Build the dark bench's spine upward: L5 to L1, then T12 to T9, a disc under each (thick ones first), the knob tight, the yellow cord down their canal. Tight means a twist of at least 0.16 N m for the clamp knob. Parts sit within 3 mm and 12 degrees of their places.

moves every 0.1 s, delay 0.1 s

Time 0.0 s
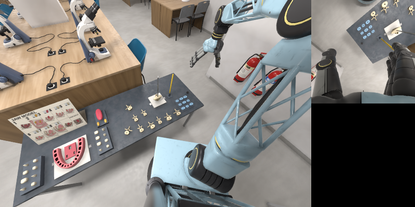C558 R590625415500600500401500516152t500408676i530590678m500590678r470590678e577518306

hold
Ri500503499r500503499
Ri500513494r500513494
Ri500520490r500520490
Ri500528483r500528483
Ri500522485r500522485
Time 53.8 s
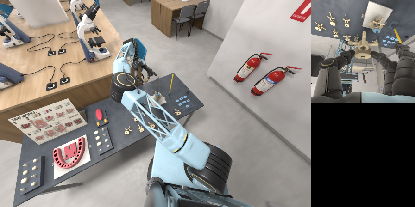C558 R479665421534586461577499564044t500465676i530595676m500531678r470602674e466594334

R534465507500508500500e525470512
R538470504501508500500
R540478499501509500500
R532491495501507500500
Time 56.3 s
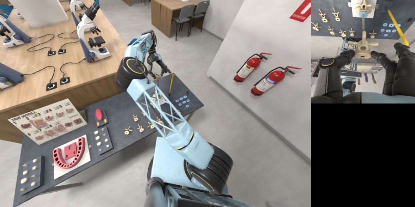C558 R505659421526586457587498549044t500465676i530595676m500531678r470602674e474584336

hold
hold
hold
R500506500
R500513500
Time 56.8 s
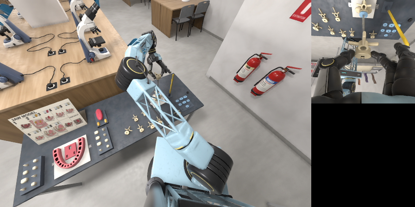C558 R505660421526587457587498549044t500465676i530595676m500531678r470602674e474584337

R500521500
R500526500e495514502
R501532499e494518503
R501536499e495517503
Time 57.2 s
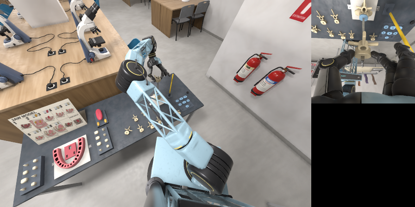C558 R505671420526586457587499549044t500465676i530595676m500531678r470602674e472590338

R501537499e495518504
R501538499e496518504
R500538500e497519505
R500537500e497520505
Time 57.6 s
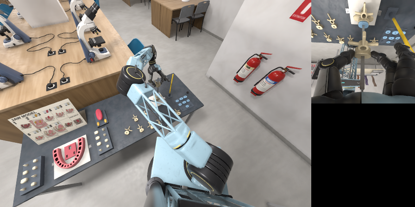C558 R505687420526586456587499549044t500465676i530595676m500531678r470602674e471598340

R500536501e498520505
R500537502e500519506
R501537502e500521506
R500536501e499522505
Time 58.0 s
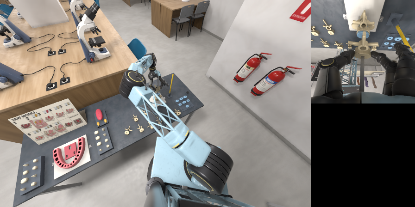C558 R505706421526586456587499549044t500464676i530595676m500531678r470602674e470607343

R500531501t500515496m500481495
R499523501
R499513500
R500507500
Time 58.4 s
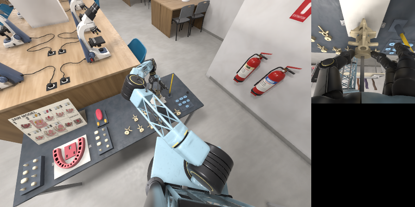C558 R505714421526586457587499549044t500465676i530595676m500532678r470602674e470613344

R500503500
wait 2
R500499500t500507499m500490498r500503498
Rt500499500m500499500r500501500
Rm500501500
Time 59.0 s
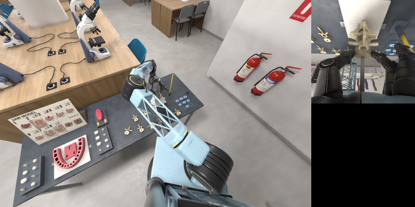C558 R505715421526587457587498549045t500464676i530595676m500533678r470601675e470613344

Rt500499500
hold
Rt500499500i500502499m500501500
Rt500495500i500507497m500506500r500505497
Rt500490500i500516492m500510500r500513491
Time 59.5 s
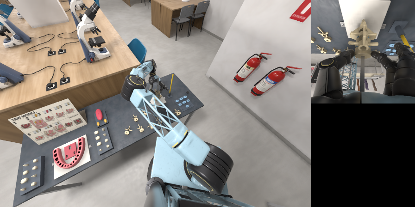C558 R504715421526587457587498549050t500462676i530597675m500535678r470603673e470613344

Rt500490500i500517490m500511500r500515489
Rt500493500i500516489m500507500r500510493
Rt500497500i500514489r500511491
R500499500i500511492r500508493
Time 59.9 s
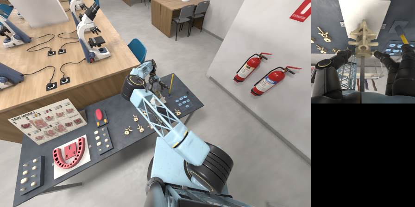C558 R504715421526587457587498549069t500453676i530617663m500545678r470619662e470613344

R498495504
R495490509i500503497r500505496
R493485516500501500500
R493482524501502501500i500501499
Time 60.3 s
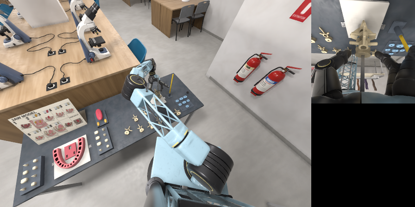C558 R502711425526587457587498548069t500453676i530621660m500545678r470621660e473613346

R498482536501504501500i500503497r500504496e528507523
R505486544502506501500i500503497e539515532
R518496544503510502500i500505496r500503497e547517536
R530503540504513502500i500503497r500504496
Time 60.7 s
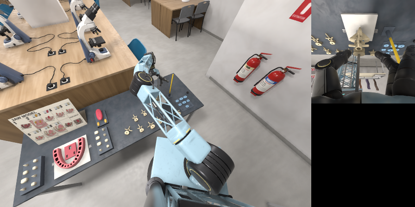C558 R504705442521588457591498540069t500453676i530620661m500545678r470622660e488618358

R541509532503514502500
R546514524503515502500i500504496
R550517514502516501500r500503497
R552517506501516500500i500505496
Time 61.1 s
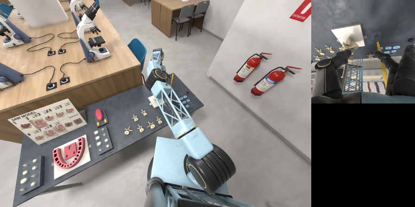C558 R520709452512590457597498522069t500453676i530620661m500545678r470622660e508623369

R552518501500516500500i500505496e527508509
R550519497500515500500e524507509
R548520493499515500500i500501499r500503497e523506507
R547519490499515500500i500501499e522505507
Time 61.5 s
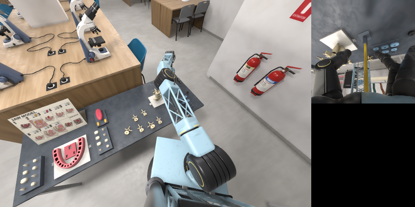C558 R541718452502589455600498499069t500453676i530624658m500545678r470621661e520627374

R548519486498516500500e522506506
R547518484498516500500r500503497e520504504
R547517481498516500500e520502504
R546516479498515500500r500503497e522503506
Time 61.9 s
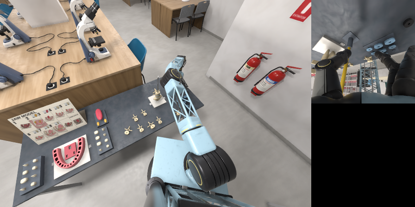C558 R562726446490588454597497475069t500453676i530623658m500545678r470619662e529629376

R545517476497515501500r500503497e522504504
R542515476497515501500r500503497e520503504
R536513479498514500500r500503497
R527513484499511500500
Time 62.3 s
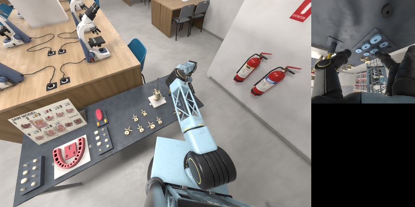C558 R582733435477586454587497451069t500453676i530623658m500545678r470616664e538630378

R516510491499506500500r500505496
R509508494499503500500
Rr500505496
Rr500505496
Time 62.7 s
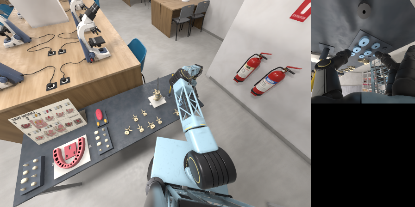C558 R587737432474585455584497446069t500453676i530623658m500545678r470620661e542631378

Rr500504496
hold
R500500500r500504496
hold
hold
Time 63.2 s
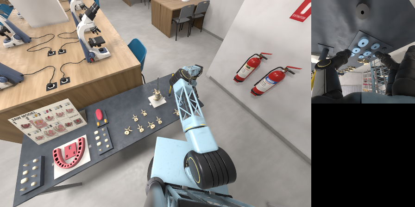C558 R587737433474585455584497446069t500453676i530623658m500545678r470621660e542631378

R500504500t500504500m500496500r500504496
R501508500t500507500m500493500
R501512500500499500500t500510500m500490500
R501515500t500501500m500498500
R500516499t500505499i500500499m500493498r500503497
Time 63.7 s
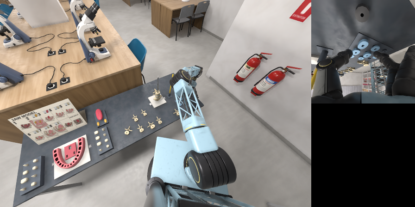C558 R587742433475585454585497447055t500460676i530623658m500538679r470620661e543634379

R500516499t500502500i500501498m500498500r500504496
R500512500t500505500m500495500e499509498
R500507500t500501500m500499500
R500503500t500506499i500503497m500491498r500503497
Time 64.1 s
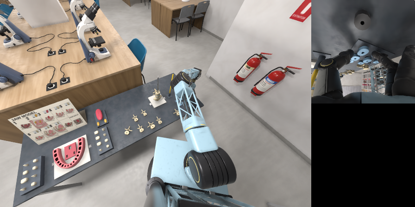C558 R587747432475585454585497447048t500463676i530619662m500534678r470619662e544638378

Rt500501500i500505495m500499500r500505495
Rt500502500m500497500r500505495
Rm500503501
R500500500
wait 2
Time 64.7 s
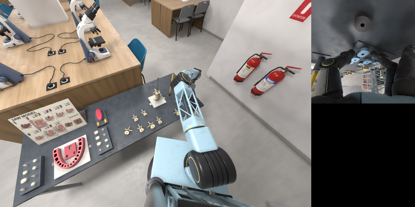C558 R587747432475585455585497447044t500465676i530619662m500532678r470619662e544639378

R499500500t500503500m500497500
Rt500506500m500493500
R499500500t500509500m500490500
Rt500511500m500489500
Rt500501500m500498500
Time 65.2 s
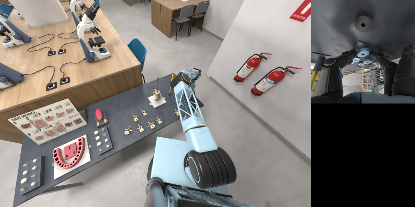C558 R587747433475585455585497447029t500473676i530619662m500524678r470619662e544639378

Rt500503498i500504496m500493497r500504496
R500497499t500508497i500501500m500485494r500501500
R500492499t500511496i500496503m500481493r500496503
R500484500i500494505m500483494r500494505
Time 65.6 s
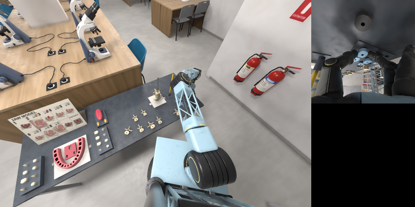C558 R586746432475585455585497447026t500473675i530617663m500522677r470617663e543637378

R500477500t500513496i500492506m500483494r500492506
R500473500i500492505r500492505
R499474500i500494504r500494504e491485499
R499481500i500495503r500495503
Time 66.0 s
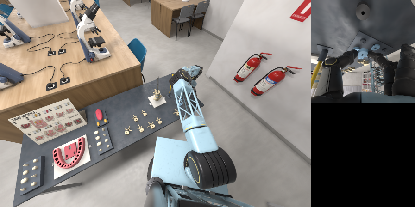C558 R586735432475586455584497446025t500474675i530608670m500522677r470608670e540630378

R499489500i500493504r500494504
R500495500
hold
Ri500496502r500499500
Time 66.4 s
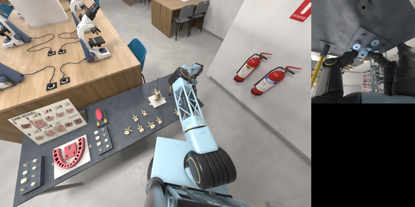C558 R586732432475585455585497447025t500474675i530601674m500522677r470602674e540628378

hold
hold
R497489497501501500500i500497501r500497501
R493478493501502500500
R487467490500503500500i500498501r500496502
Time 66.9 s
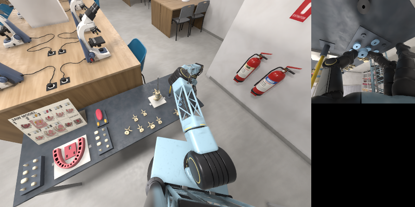C558 R585728431474586456584498445025t500474675i530597675m500522677r470600674e537624378

R484462489500504500500i500498501r500496502e475470493
R482456487500504500500e472465490
R479453485500504500500e472462488
R479452485499504500500e475463487
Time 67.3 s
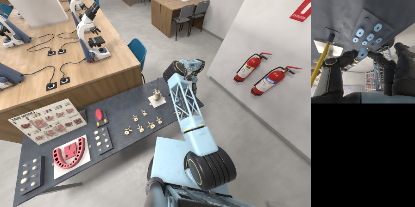C558 R578712426471586458581498441025t500474675i530596676m500522677r470596676e525608373

R480453486499503500500e476465485
R481453486499503500500e478466484
R480453486499503501500e481467484
R477454488499503501500e481467482
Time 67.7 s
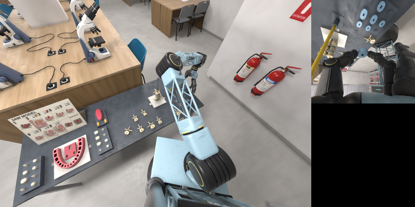C558 R569692420469586460577498436025t500474675i530595676m500522677r470596676e515592366

R473456489e480470481
R468458492499501500500e479473480
R464461497499501501500e482473480
R460465501e490467479
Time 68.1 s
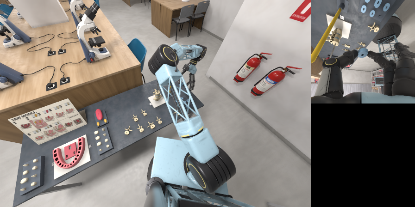C558 R555672416467586462575499434025t500474675i530595676m500522677r470596676e506580357

R457469504e498462478
R454471506500501501500e499466479
R453472507
R452475508
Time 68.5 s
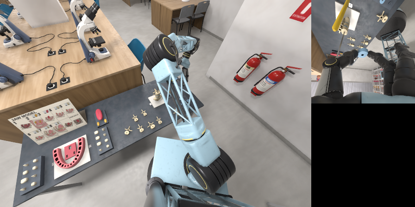C558 R535659418466586462574499433025t500474675i530595676m500522677r470596676e504566348

R451477508499500501500
R452483507e496487488
R455489505500501502500e497487489
R466498502
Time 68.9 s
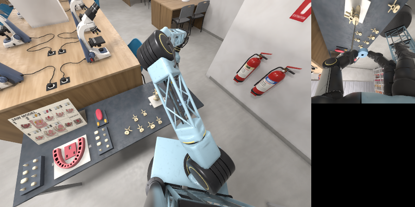C558 R514651421466585461574499433025t500474675i530595676m500522677r470596676e500561343

R477506499
R487508499
R494504499
R499502499
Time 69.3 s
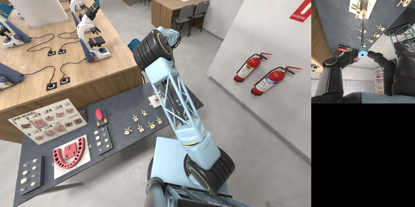C558 R507654421465585461574500432025t500474675i530595676m500522677r470596676e498562341

hold
hold
hold
hold
R500501500501501500500
